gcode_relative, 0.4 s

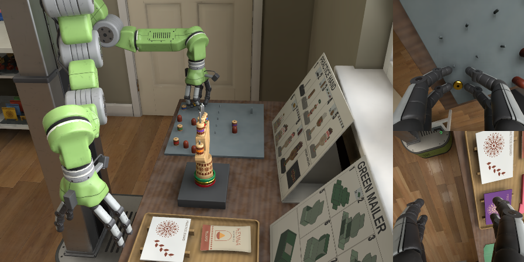R 200 -564 135, 0 1 -100, 98 -20 0, 126, tips 18 -74 147, 18 74 147, -18 74 147, -18 -74 147. L 322 213 24, 0 0 -100, -41 -91 0, 24, tips 18 20 147, 18 -20 146, -18 -20 146, -18 20 146. Base. Camera 533 -1164 771, -14 84 -53, 99 13 -5

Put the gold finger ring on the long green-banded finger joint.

T2 G91 G1 X0.0 Y0.0 Z0.0 A0.0 B0.0 C0.0 S10.7
T2 M100 (thumb) 0.0 -3.5 -0.8
T2 M100 (index) 0.0 3.8 0.0
T2 M100 (middle) 0.0 3.8 0.0
T2 M100 (ring) 0.0 -3.9 0.0
